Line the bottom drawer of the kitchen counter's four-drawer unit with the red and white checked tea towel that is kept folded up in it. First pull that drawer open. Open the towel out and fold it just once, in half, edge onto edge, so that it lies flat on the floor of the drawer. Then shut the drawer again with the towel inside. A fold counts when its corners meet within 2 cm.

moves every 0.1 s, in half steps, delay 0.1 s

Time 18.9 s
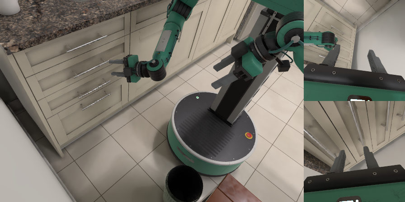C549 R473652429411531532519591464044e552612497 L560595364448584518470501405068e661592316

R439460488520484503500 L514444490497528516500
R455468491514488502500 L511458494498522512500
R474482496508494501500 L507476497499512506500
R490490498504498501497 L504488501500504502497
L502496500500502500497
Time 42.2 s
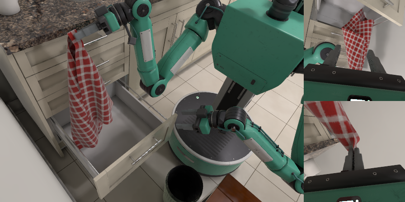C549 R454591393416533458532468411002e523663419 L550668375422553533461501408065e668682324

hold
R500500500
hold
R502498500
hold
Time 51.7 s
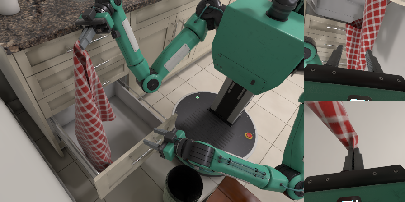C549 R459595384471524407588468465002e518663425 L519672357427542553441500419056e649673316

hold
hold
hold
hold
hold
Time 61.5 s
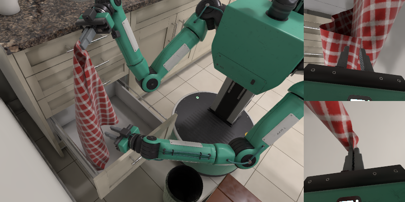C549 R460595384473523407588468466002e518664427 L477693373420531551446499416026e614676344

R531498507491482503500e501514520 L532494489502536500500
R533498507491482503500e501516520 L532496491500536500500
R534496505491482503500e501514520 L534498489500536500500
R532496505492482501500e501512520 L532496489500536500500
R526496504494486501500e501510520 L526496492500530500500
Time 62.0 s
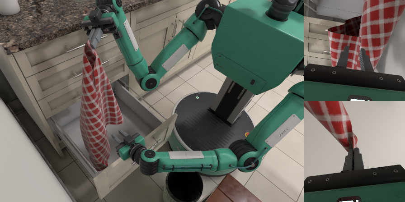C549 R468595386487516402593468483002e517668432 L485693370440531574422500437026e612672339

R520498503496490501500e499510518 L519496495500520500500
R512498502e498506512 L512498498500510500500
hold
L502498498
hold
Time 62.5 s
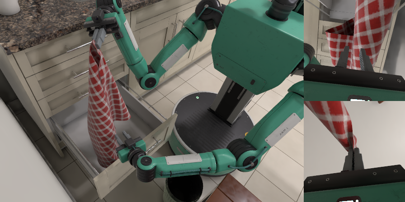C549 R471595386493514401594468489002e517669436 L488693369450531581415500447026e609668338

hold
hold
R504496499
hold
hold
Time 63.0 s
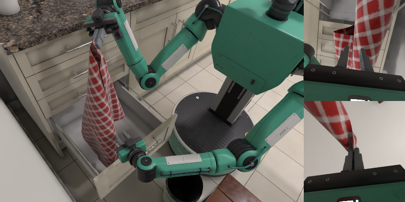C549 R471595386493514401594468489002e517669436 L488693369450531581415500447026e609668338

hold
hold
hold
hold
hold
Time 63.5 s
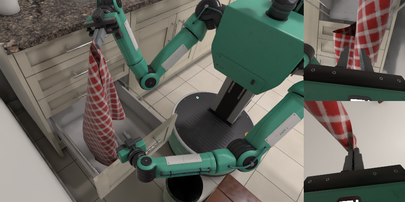C549 R471595386493514401594468489002e517669436 L488693369450531581415500447026e609668338

hold
hold
hold
hold
hold
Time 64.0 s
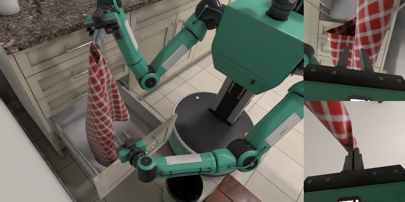C549 R471595386493514401594468489002e517669436 L488693369450531581415500447026e609668338

hold
hold
hold
hold
hold
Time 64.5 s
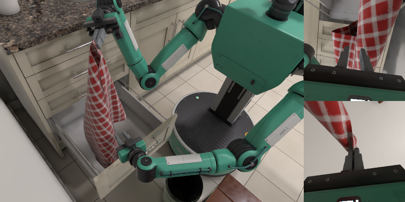C549 R471595386493514401594468489002e517669436 L488693369450531581415500447026e609668338

hold
hold
hold
hold
hold
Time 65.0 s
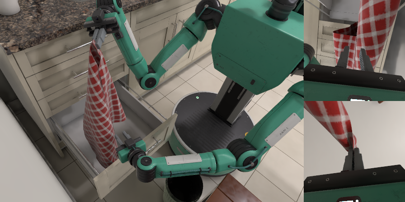C549 R471595386493514401594468489002e517669436 L488693369450531581415500447026e609668338

hold
hold
hold
hold
hold
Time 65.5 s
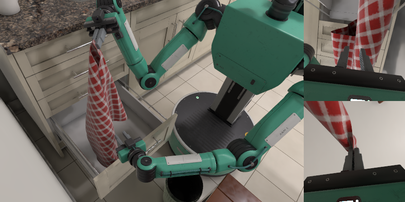C549 R471595386493514401594468489002e517669436 L488693369450531581415500447026e609668338

hold
hold
hold
hold
hold
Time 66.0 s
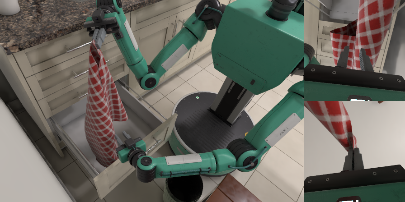C549 R471595386493514401594468489002e517669436 L488693369450531581415500447026e609668338

hold
hold
hold
hold
hold
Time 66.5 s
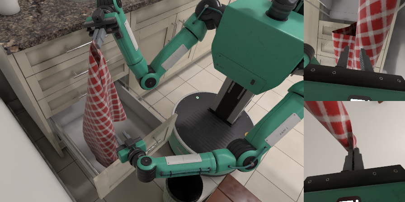C549 R471595386493514401594468489002e517669436 L488693369450531581415500447026e609668338

hold
hold
hold
hold
hold
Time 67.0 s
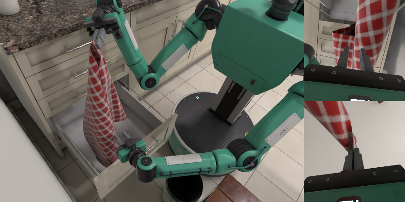C549 R471595386493514401594468489002e517669436 L488693369450531581415500447026e609668338

hold
hold
hold
hold
hold
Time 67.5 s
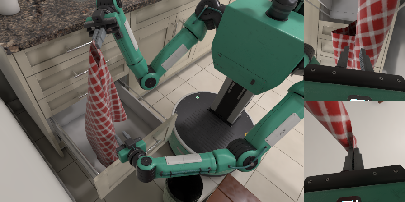C549 R471595386493514401594468489002e517669436 L488693369450531581415500447026e609668338

hold
hold
hold
hold
hold
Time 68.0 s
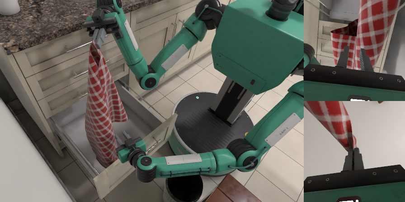C549 R471595386493514401594468489002e517669436 L488693369450531581415500447026e609668338

hold
hold
hold
hold
hold
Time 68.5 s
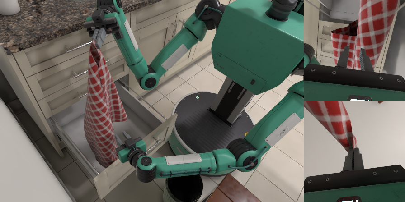C549 R471595386493514401594468489002e517669436 L488693369450531581415500447026e609668338

hold
hold
hold
hold
hold
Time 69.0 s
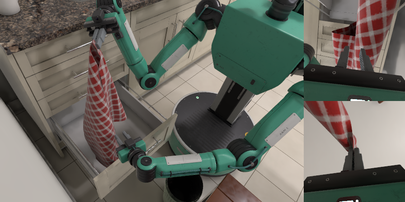C549 R471595386493514401594468489002e517669436 L488693369450531581415500447026e609668338

hold
hold
hold
hold
hold
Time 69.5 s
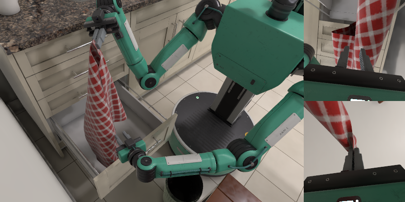C549 R471595386493514401594468489002e517669436 L488693369450531581415500447026e609668338

hold
hold
hold
hold
hold
hold
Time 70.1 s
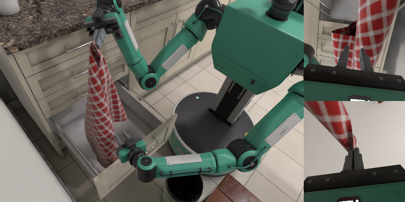C549 R471595386493514401594468489002e517669436 L488693369450531581415500447026e609668338

hold
hold
hold
L501500508
L497502518
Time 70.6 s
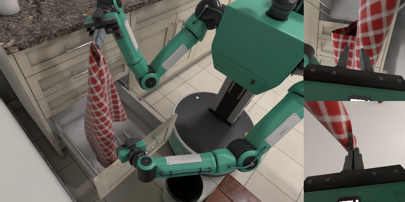C549 R471595386493514401594468489002e517669436 L488693369450531581415500447026e609668338

L494504525
L491506529
L491508531
L489506529
L485504516
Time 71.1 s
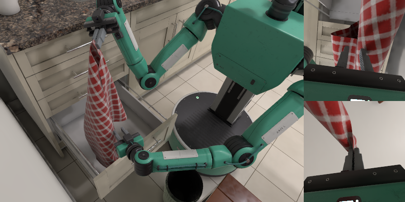C549 R471595386493514401594468489002e517669436 L486695376450531581415500447026e607669342

L480502509
L480504509
L483506518
L484506522
L484506524
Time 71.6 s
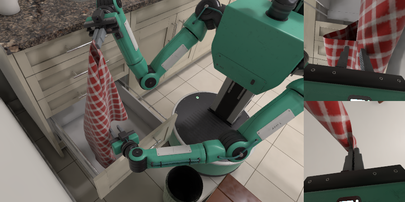C549 R471595386493514401594468489002e517669436 L481697380450531581415500447026e601666346

L489506518
L494502513
L497500506
L500498502
hold
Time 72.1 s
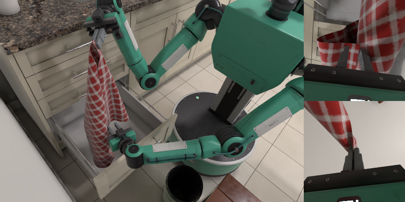C549 R471595386493514401594468489002e517669436 L478699383450531581415500447026e597664350

hold
hold
hold
hold
hold
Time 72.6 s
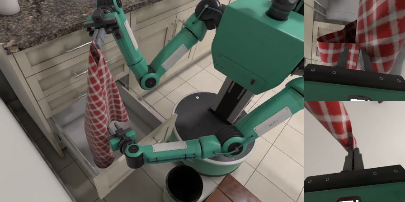C549 R471595386493514401594468489002e517669436 L478698384450531581415500447026e597664350

hold
hold
hold
hold
hold
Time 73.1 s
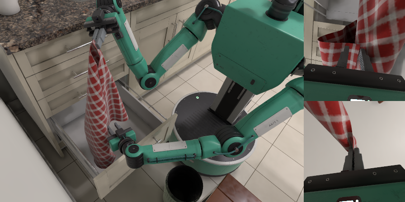C549 R471595386493514401594468489002e517669436 L478698384450531581415500447026e597664350

hold
hold
hold
hold
hold
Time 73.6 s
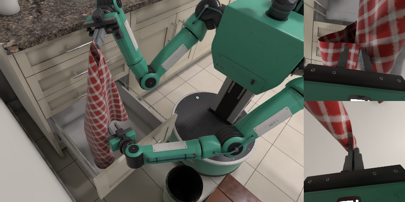C549 R471595386493514401594468489002e517669436 L478698384450531581415500447026e597664350

hold
hold
L500494502500500500510
L493494507
L479498527
L470504546
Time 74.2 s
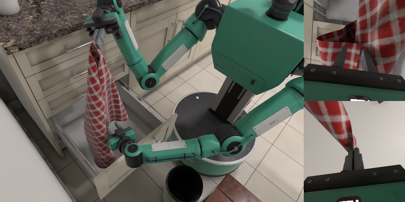C549 R471595386493514401594468489002e517669436 L477698384450531581415500447036e596664351

L480504537
hold
hold
hold
hold
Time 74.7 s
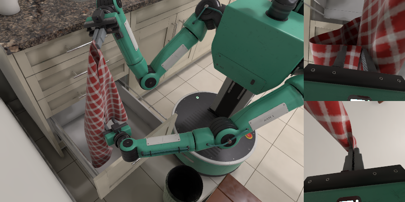C549 R471595386493514401594468489002e517669436 L473699390450531581415500447036e591660356

hold
hold
hold
hold
hold
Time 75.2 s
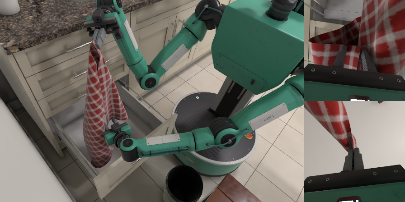C549 R471595386493514401594468489002e517669436 L473699390450531581415500447036e591660356

hold
hold
hold
hold
hold
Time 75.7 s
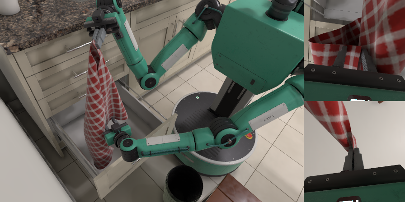C549 R471595386493514401594468489002e517669436 L473699390450531581415500447036e591660356

hold
hold
hold
hold
hold
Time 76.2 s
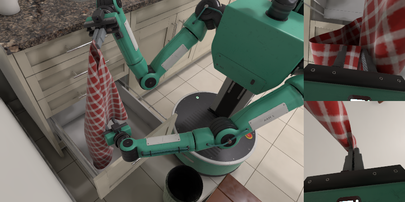C549 R471595386493514401594468489002e517669436 L473699390450531581415500447036e591660356

hold
hold
hold
hold
hold
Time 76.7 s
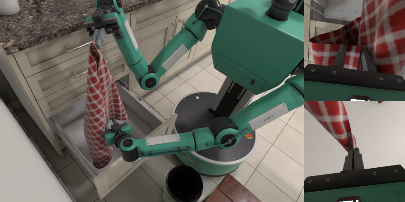C549 R471595386493514401594468489002e517669436 L473699390450531581415500447036e591660356

hold
hold
hold
hold
hold
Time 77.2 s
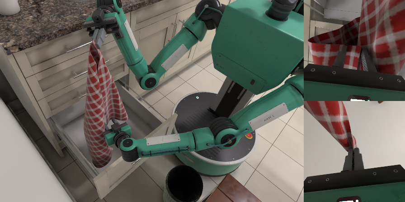C549 R471595386493514401594468489002e517669436 L473699390450531581415500447036e591660356

hold
hold
hold
hold
R504498499500494500500e496500510
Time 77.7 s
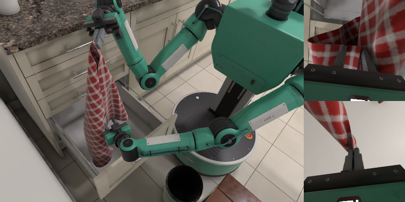C549 R471595386493514401594468489002e517669436 L473699390450531581415500447036e591660356

R505496497498490500500e491500519
R505496495496484501500e486502526
R505498493496482501500
R505498493496480499500
R505496493496480499500e487494516 L502496500
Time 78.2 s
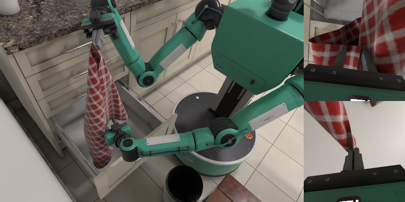C549 R471595385504512401595468500002e515669440 L473699390450531581415500447036e591660356

R505496493496480501500e483496532
R505498495496480501500e486494522
R507498495496480499500
R507496495496480499500
R505496495496484499500e491492503
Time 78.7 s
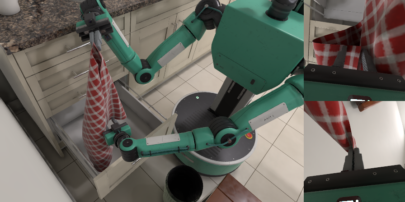C549 R472595383522508403593467519002e511667443 L473699390450531581415500447036e591659357

R503498496498490500500
Re494498509
hold
hold
hold
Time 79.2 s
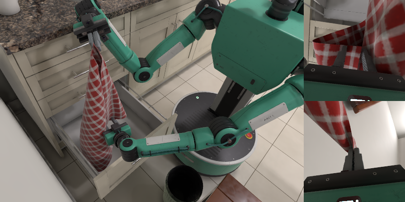C549 R472595383529507404591467525002e510666445 L473699390450531581415500447036e591660357

hold
hold
hold
hold
hold
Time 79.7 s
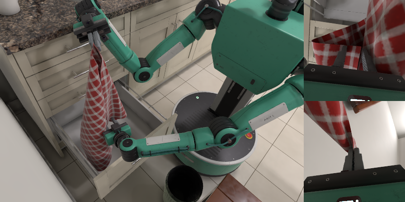C549 R472595383528507404591467525002e510666445 L473699390450531581415500447036e591660357

hold
hold
hold
L506498501500500500493
L510498504500500500490
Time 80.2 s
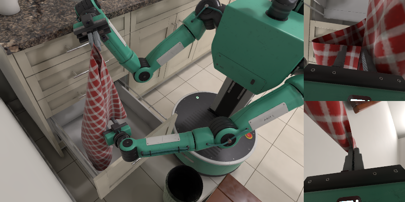C549 R472595383528507404591467525002e510666445 L473699390450531581415500447036e591660357

L512500504500500500493
L512498504500500500488
L512500504
L510500504
L508498503
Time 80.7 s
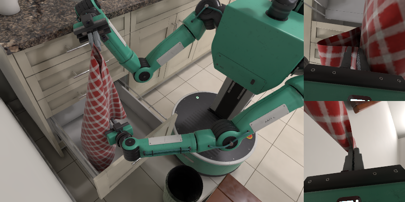C549 R472595383528507404591467525002e510666445 L475700391450531581415500447014e594663356

hold
hold
hold
hold
hold
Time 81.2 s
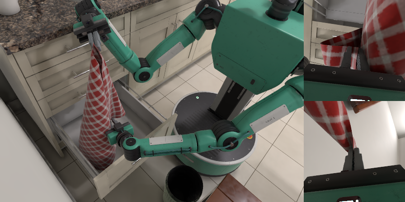C549 R472595383528507404591467525002e510666445 L475700392450531581415500447014e594664355

hold
hold
L502492502
L501488504500500500493
L504490503500500502493
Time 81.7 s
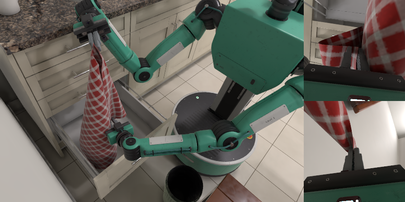C549 R472595383528507404591467525002e510666445 L475699392450531581415500447014e594664355

L506496503
L506498501500500500495
hold
hold
hold
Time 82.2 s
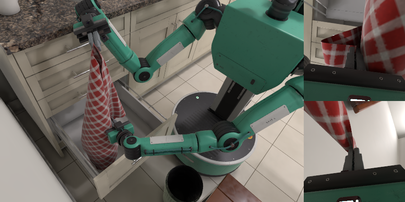C549 R472595383528507404591467525002e510666445 L476699392450531581415500447002e595664355

hold
hold
hold
hold
R500498500504502501500 L520490491503498494500e518512477
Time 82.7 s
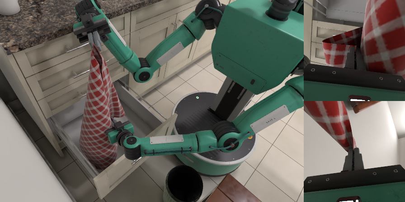C549 R472595383528507404591467525002e510666445 L476699392450531581415500447002e595664355

R494500499510508502500 L537480482506494489500e541526458
R490500496518514501500 L559472471507492483500e562534443
R488500496522516502500 L570462467509492479500e571532439
R486502498522518500500 L577462464510492477500e571528437
R484504497522520500500 L576460466512492476500e568518442
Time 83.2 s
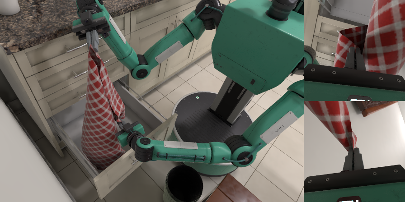C549 R469596382519520404593466511002e507664447 L488692386449534579420514442002e608671343

R484506497524520500500 L575458474512492476500e563510447
R485506495524518502500e474476536 L572454481510490475500
R485506493520516501500e470476548 L566452492510490473500
R485508493518516503500e476480535 L561450502513490472500
R485508492515514505500 L557446511513488470500
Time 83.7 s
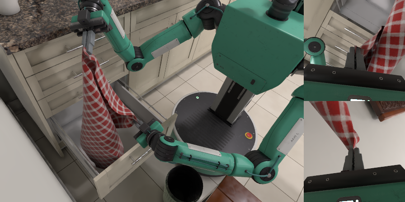C549 R464598381503539408593466488002e500658455 L506681381450538578431537438002e625674329

R487506492513512504500 L554444517513488470500
R487508492512512504500 L550442526513488468500
R487510490512512504500 L549440532513486468500
R488510488512512504500 L549438538513486468500
R488510488512512504500 L549438538515486468500
